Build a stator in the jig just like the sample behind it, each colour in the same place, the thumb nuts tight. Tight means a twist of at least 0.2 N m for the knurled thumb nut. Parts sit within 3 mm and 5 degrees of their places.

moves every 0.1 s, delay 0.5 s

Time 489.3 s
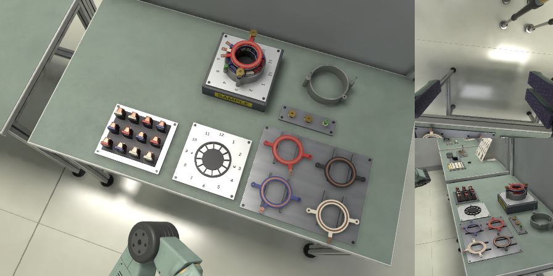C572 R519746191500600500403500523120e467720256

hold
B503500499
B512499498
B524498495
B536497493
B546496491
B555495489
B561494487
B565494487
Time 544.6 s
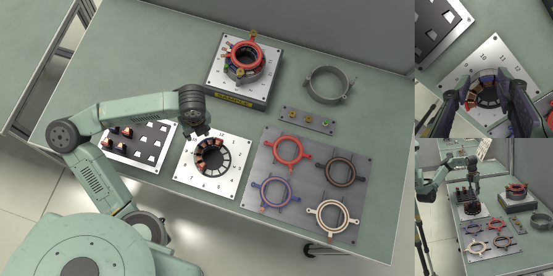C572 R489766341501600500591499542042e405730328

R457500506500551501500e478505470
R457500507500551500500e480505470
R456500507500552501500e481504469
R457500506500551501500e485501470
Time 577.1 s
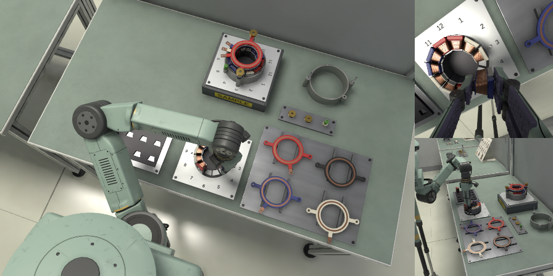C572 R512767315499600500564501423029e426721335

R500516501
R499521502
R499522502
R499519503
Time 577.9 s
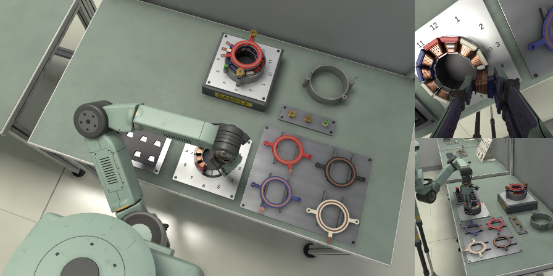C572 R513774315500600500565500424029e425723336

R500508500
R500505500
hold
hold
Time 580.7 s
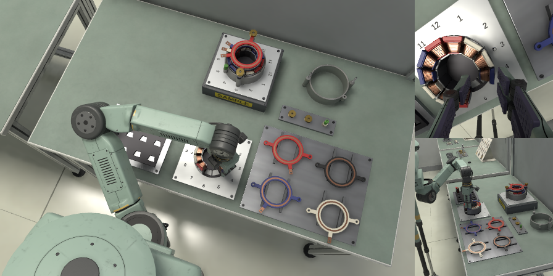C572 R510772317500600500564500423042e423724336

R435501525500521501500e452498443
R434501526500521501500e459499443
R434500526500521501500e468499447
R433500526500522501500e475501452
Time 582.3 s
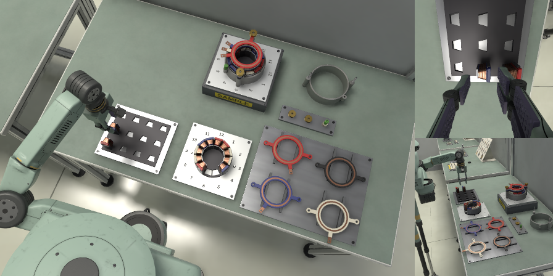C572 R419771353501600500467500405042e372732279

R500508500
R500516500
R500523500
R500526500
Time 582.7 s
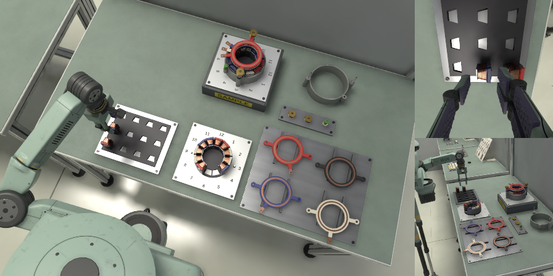C572 R419773353500600500467500406042e372733279

R500521500
R500513500
R500506500
hold
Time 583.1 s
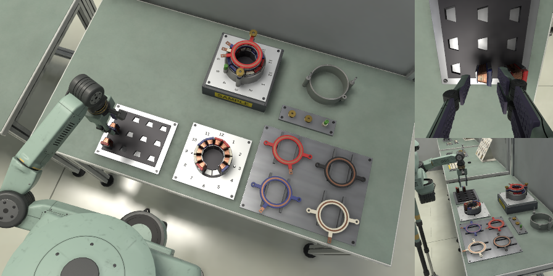C572 R419777353500600500467500406042e371734279

hold
R500500500500500500478
hold
hold
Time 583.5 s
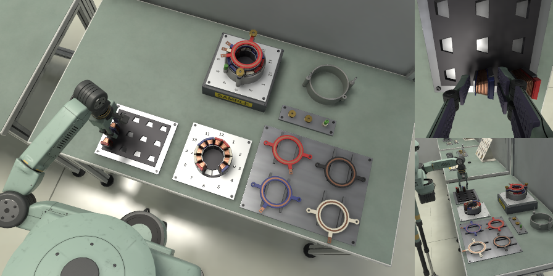C572 R419785353500600500467500406042e370738279

hold
hold
hold
hold
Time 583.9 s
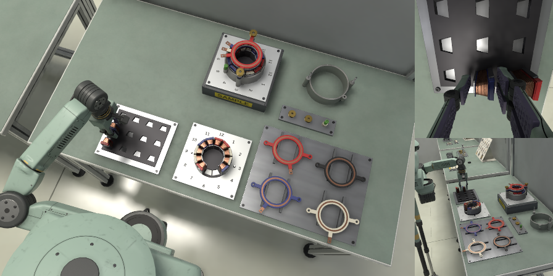C572 R419785353500600500467500406038e370739279

hold
hold
hold
R500489500
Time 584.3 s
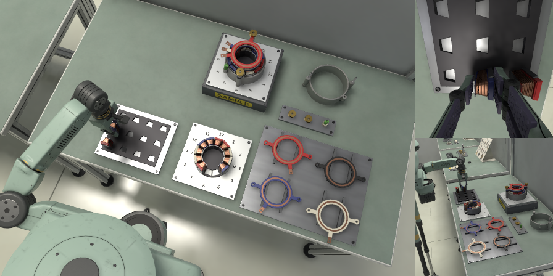C572 R419785353500600500467500406029e370739279

R501476500
R502458499
R505447497500499500500
R523451489500496500500
R543467480500493500500e513469503
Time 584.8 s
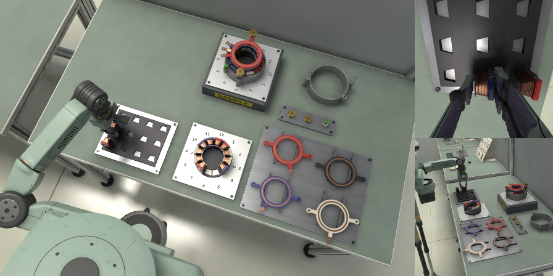C572 R419785353500600500467500406029e370739279

R556486474500491500500e511480510
R561497472500490500500e510491519
R562503471499489499500e510501530
R564503470499489499500e514498535
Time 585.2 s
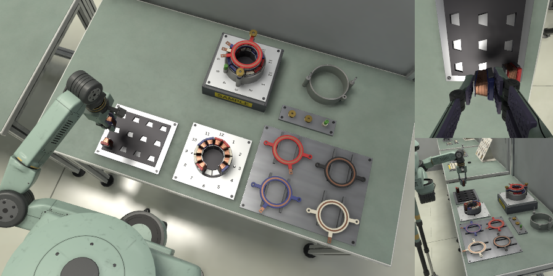C572 R421767352500600500468500405029e372732279

R564503470500489499500e519497541
R563503471500489499500e525498547
R564503471499489499500e532490545
R564503471499489499500e540490548
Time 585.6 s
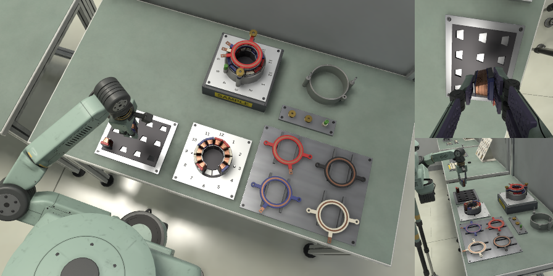C572 R444762342499600501481501402029e377723283

R563503470500489499500e547495552
R560503471500490499500e553502554
R555504474499490499500e555506550
R546506479499492499500e550508539
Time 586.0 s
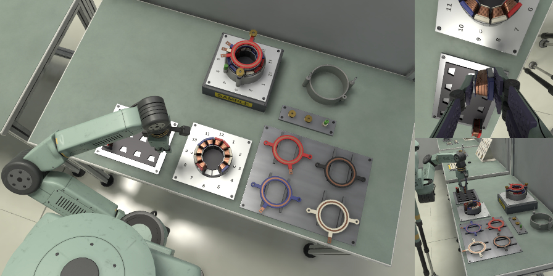C572 R470763330499600501497501400029e384721300

R531509486500495499500e536512528
R517511492500497499500e520510516
R506508497e506507507
hold
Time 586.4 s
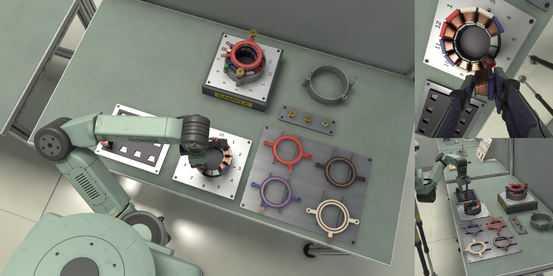C572 R495764318499600501511501401029e404718320

hold
hold
R500508500
R501517501
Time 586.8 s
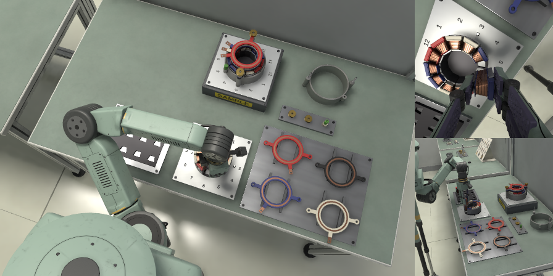C572 R506768313500600500518500402029e419721332

R501524502
R501524502
R501520502
R500515502
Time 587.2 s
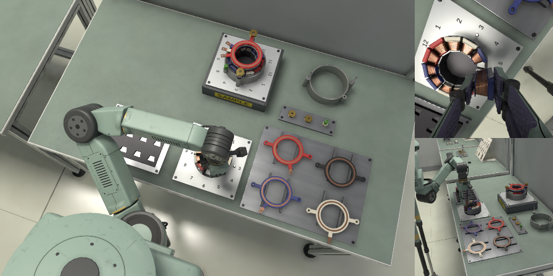C572 R506768312500600500518500402029e419722333

R500512502
R500510501
R500509500
R500508500
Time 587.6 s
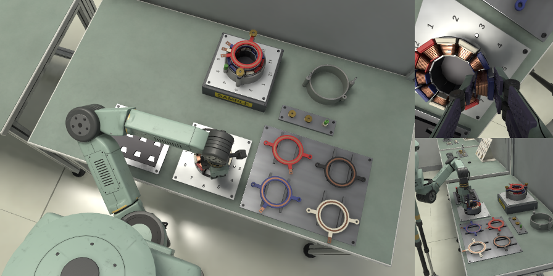C572 R507778313500600500519500402029e419725334

hold
hold
R500501500500500500513
hold
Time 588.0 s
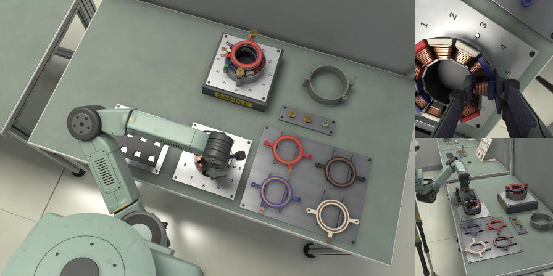C572 R507783314500600500519500402029e419728335

hold
hold
R500498500
R500490500
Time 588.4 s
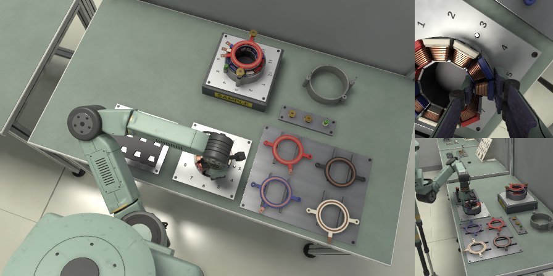C572 R507785314500600500518500402029e419728336

R499478500
R495461501500501500500
R486452503500502500500
R467464509500505500500
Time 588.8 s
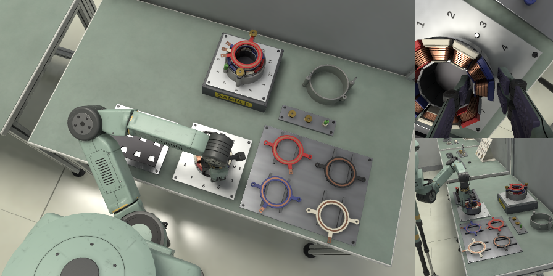C572 R507785314500600500518500402042e419728336

R447482515500508501500
R437495518500510501500e439517463
R435499518500511501500e437507447
R433500518500511501500e440500434
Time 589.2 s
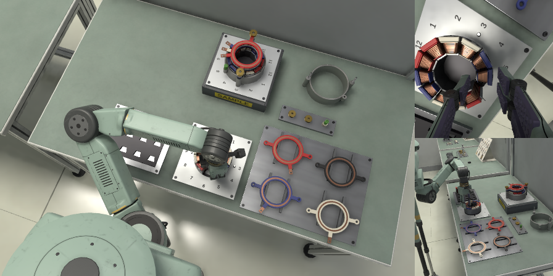C572 R505773314500600500518500402042e418725334

R435501518500511501500e450496429
R435500518500511501500e460497430
R433500518500511501500e469495430
R433500518500511501500e478496436
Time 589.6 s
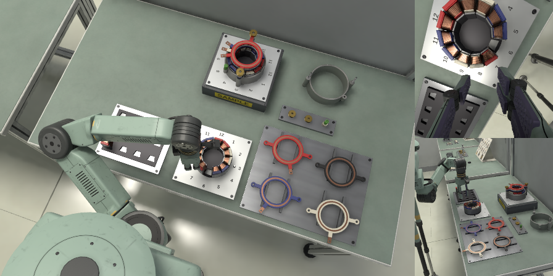C572 R484766320501600500506500400042e400730324

R434500519500510501500e485499446
R433501519500510501500e490500453
R436502518500510501500e493502463
R445507515501509501500e496500470
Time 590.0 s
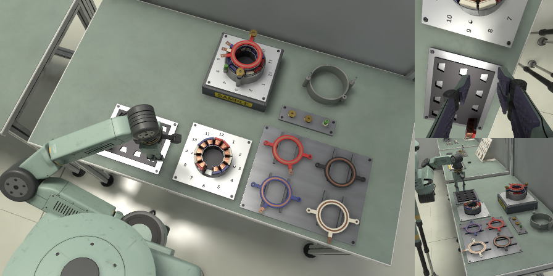C572 R457766327501600500490500401042e379730296

R456514512501507501500e497503479
R474517507501504501500e498505489
R488516504500502501500
R497510502
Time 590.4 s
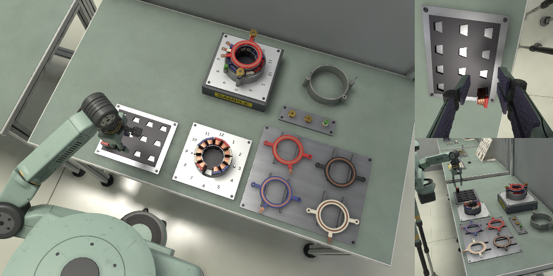C572 R430766335501600499476500403042e371730273

hold
R500501500
hold
R500501500
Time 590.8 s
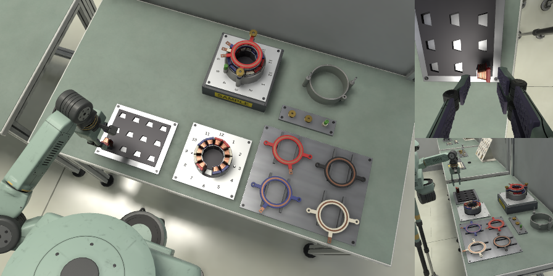C572 R415771339501600500467500405042e370732264

R500507500
R500515500
R500522500
R500525500
R501521500
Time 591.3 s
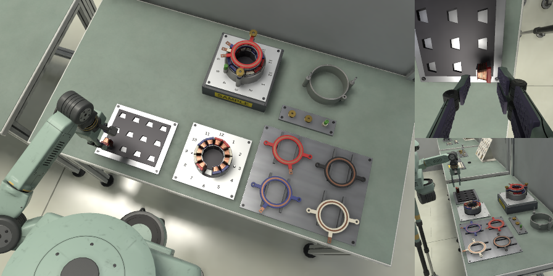C572 R414773339500600500467500406042e369733264

R501515499
R500507500
hold
R500500500
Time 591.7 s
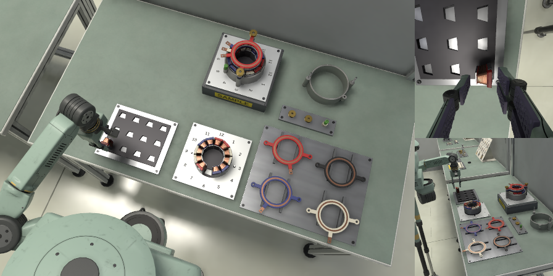C572 R414778339500600500467500406042e368735264

R500500500500500500478
hold
hold
hold
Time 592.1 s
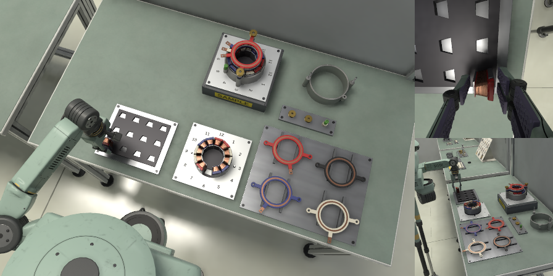C572 R414785339500600500467500406042e368739264

hold
hold
hold
hold
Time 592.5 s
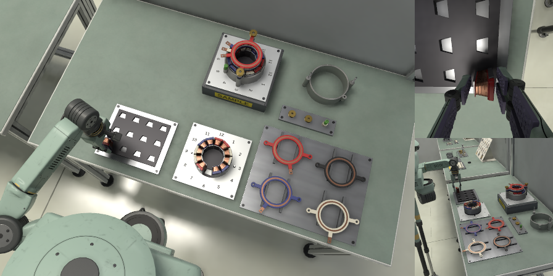C572 R414785339500600500467500406036e368739264

hold
hold
R500488500
R501474500
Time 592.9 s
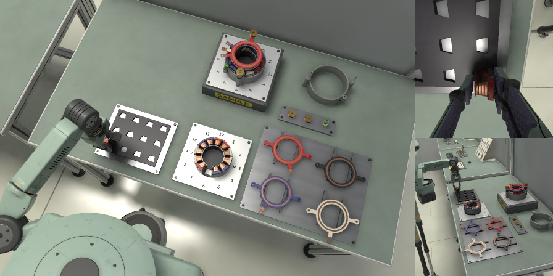C572 R414785339500600500467500406029e368739264

R503454499
R509443497
R529452491e512467507
R551474484e511474514
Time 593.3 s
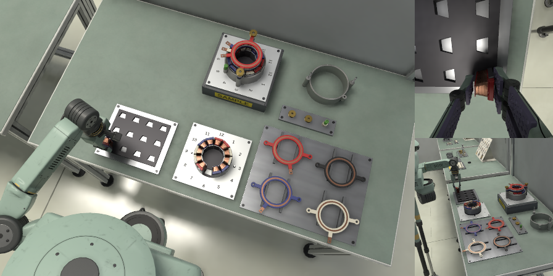C572 R414785339500600500467500406029e368739264

R565491481e510483524
R569499479e509492536
R570503478e511498547
R570503478e516498555
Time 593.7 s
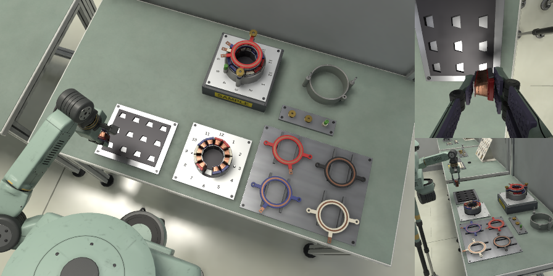C572 R417766339500600500467500405029e370731265

R571503478e524502567
R571503478e533496568
R570504479e543493566
R568503479e552493564
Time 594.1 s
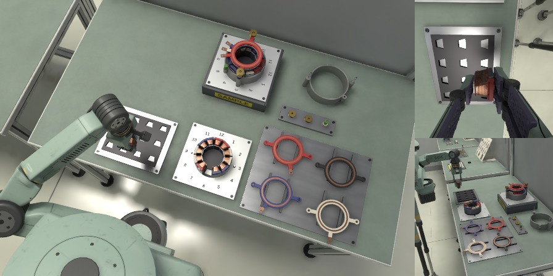C572 R444762330499600500467500406029e374722274

R564504480e556498559
R553505484e553507552
R536509488e540515540
R520511494e523513523
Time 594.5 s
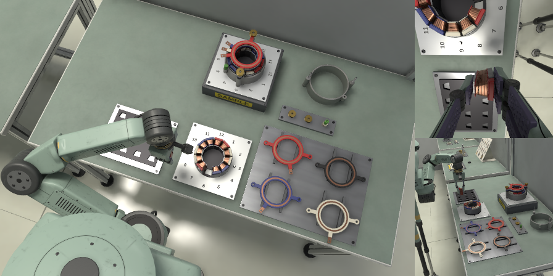C572 R473763322499600500467500406029e384721299

R508509498
hold
hold
hold
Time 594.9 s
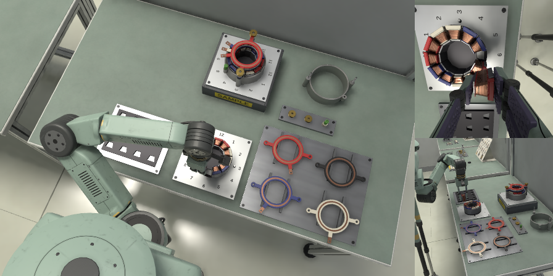C572 R497765314499600500467500406029e407719323

R500508500
R501517501
R501523501
R501523502
R500521502
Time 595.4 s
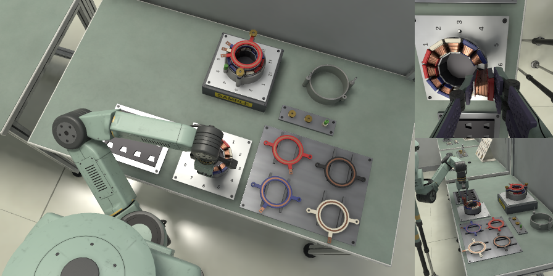C572 R500768313500600500467500406029e412723329

R500516502
R500512501
R500510500
R500509500
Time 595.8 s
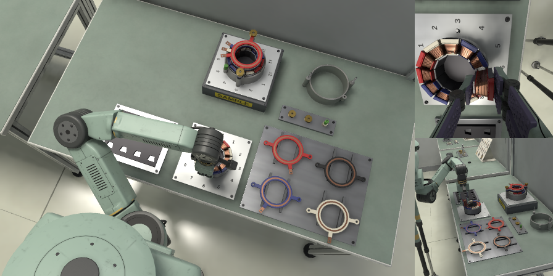C572 R500774313500600500467500406029e412725330

R500508500
R500504500
hold
hold
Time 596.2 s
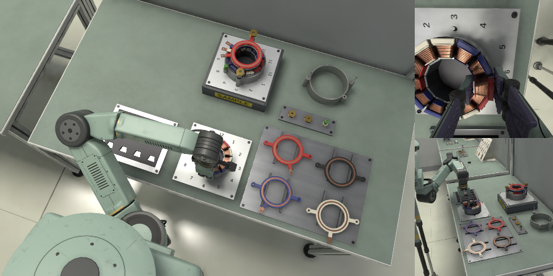C572 R500782314500600500467500406029e412728331

R500501500500500500513
hold
hold
hold
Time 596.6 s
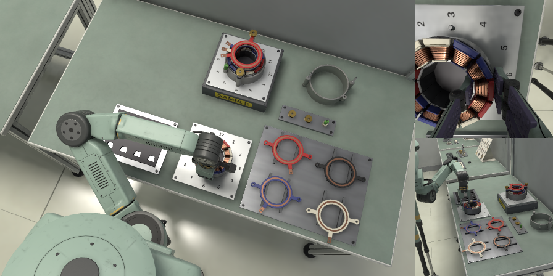C572 R500785314500600500467500406029e412729332

hold
hold
R500494500
R500484500
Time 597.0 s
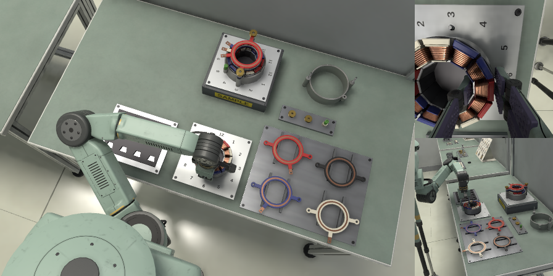C572 R500785314500600500467500406037e412729332

R500472500
R500461500
R500462500
R500470500
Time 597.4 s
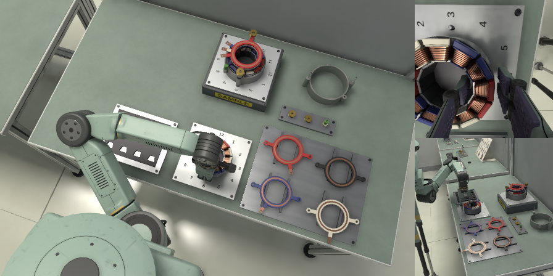C572 R500785314500600500467500406042e412729332

R500484500
R501494500
hold
R500500500
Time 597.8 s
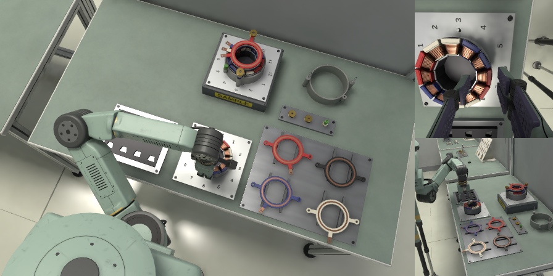C572 R500772314501600500467500406042e412725330

hold
B501498500
B503494500
B505487500
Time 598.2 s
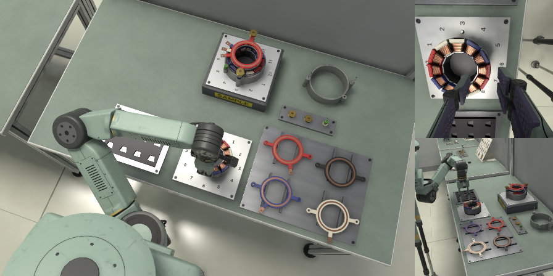C572 R500766314500600500467500406042e413722329

B508479500
B510473500
B513467500
B515463500
B516460500
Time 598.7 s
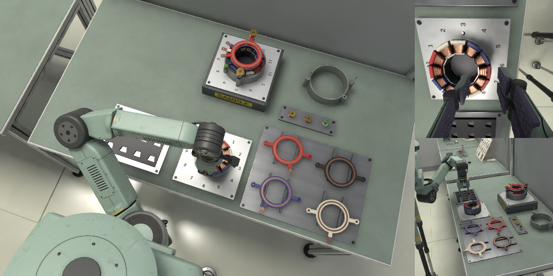C572 R502766314500600500467500406042e414722329

B517458499
B517457499
B516459500
B515462500
